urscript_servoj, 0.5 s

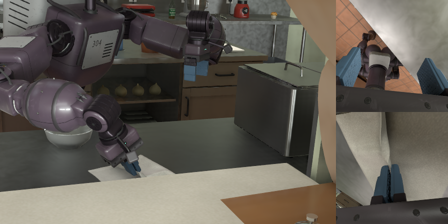R joints 34 77 -13 76 -77 77 -154, 636 -553 35, 24 43 -87, -43 -76 -49, 3. L joints 89 27 -46 97 78 -115 82, 586 -36 174, 0 0 -100, 0 -100 0, 94. Torso joints 186. Camera 1205 -1597 521, -40 87 -28, 90 43 4
servoj([0.5897, 1.3407, -0.2342, 1.3271, -1.3410, 1.3441, -2.6905]) # right
rq_move(248) # right
servoj([1.5481, 0.4642, -0.8002, 1.6999, 1.3637, -2.0135, 1.4329]) # left
rq_move(0) # left
set_torso([0.186])

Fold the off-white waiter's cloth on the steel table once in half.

servoj([0.5607, 1.4019, -0.2684, 1.2882, -1.3894, 1.3839, -2.7366]) # right
rq_move(246) # right
